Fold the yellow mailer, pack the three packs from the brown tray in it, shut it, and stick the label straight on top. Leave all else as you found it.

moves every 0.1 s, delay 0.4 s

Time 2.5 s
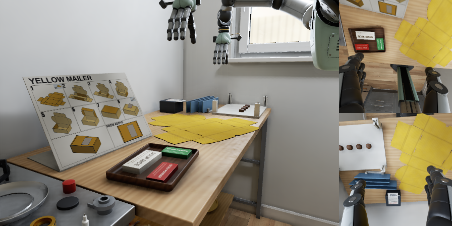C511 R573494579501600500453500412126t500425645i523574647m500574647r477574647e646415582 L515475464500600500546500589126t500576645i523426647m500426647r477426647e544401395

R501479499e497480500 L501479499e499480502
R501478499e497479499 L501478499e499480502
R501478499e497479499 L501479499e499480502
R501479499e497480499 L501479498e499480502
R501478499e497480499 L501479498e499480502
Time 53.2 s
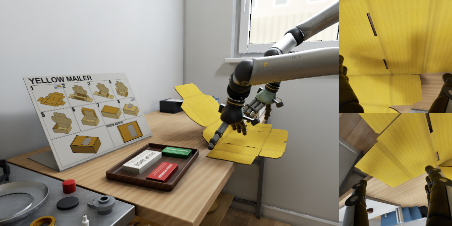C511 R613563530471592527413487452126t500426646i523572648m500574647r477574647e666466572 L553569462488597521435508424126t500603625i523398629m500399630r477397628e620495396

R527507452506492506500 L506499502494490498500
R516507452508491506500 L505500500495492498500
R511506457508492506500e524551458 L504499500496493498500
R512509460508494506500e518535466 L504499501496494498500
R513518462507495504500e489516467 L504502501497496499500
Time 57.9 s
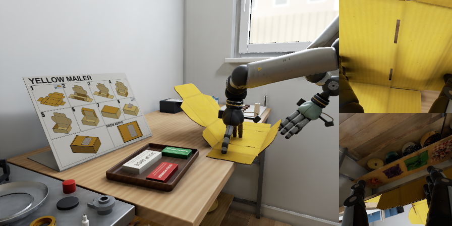C511 R626568491455585526429483432126t500424645i523574647m500574647r477570648e677496549 L557575463494600505459502409126t500603624i523396628m500398628r477397629e618493407

R476501514494502491500r500508497e513518458 Li500506504
R476507514494502491500r500506497e500511465
R484506509497501494500e495505480
R494503503499501498500e497501493 Lt500499501m500501500
Rr500501500e498500500
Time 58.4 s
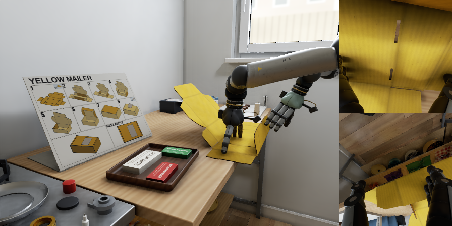C511 R616563497471594517427489433126t500424645i523574647m500574647r477575646e693508532 L557575464494600505460502408126t500602625i523397628m500398629r477398629e618492408

Rr500499501
Rr500498501 Lt500498502
Rr500497501 Lm500500499
Rr500496502 Lm500499499
Rr500496502
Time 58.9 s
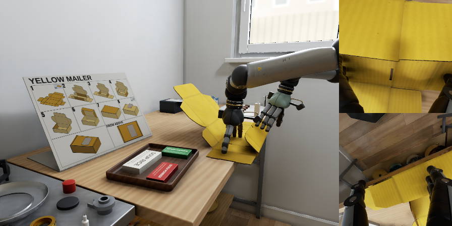C511 R611565500477596512426491434126t500424645i523574647m500574647r477579644e692509528 L557575464494600505460502408126t500603624i523398629m500399629r477398629e618492408

Rr500495502
Rr500495502 Lt500497502m500499499
R500502500r500494502
R508498497502501502500r500494503 Lm500499499
R517494493504500506500r500493503 Lt500497502i500505504m500499499
R522496489505500509500 Li500505504
R524500487506500510500r500495502
R523506487505500509500r500497501 Lt500498502
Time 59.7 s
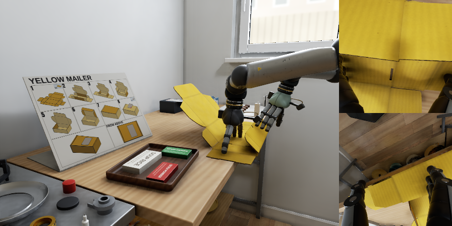C511 R612565499476596513426490433126t500424645i523574647m500574647r477577645e694509529 L557575464494600505460502408126t500603624i523398628m500398629r477398629e618492408

R520510488504500508500
R518510492502502507500r500501500 Li500507505
R515495501491509504500r500503499
R510477510477517501500r500503499e543499521
R505470514471521500500r500503499e560508514
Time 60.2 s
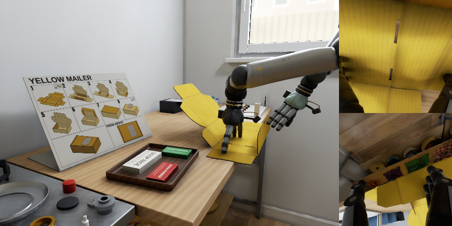C511 R622564494459589522429484432126t500424645i523574647m500574647r477570648e684497552 L557575464494600504460502408126t500602625i523397628m500397628r477397629e618493407

R499470515470522500500r500503499e553507506 Li500507505
R494474512470523500500r500501499e538499507
R490477509470523499500 L504511497t500497503
R486481508470522499500 Li500507505
R483486508470522500500
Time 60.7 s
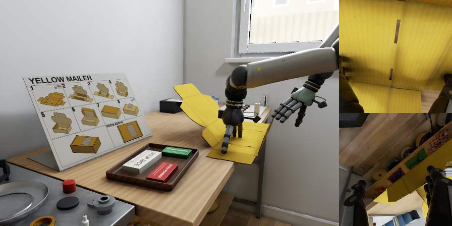C511 R628556497459591505415464462126t500425645i523574647m500574647r477573647e702496560 L557575464494600505460502408126t500603624i523397628m500398628r477398629e618493407

R480490509470522500500
R478492509470522501500 L504511497
R473494512470523501500
R470496516471522500500
R470501519470522500500
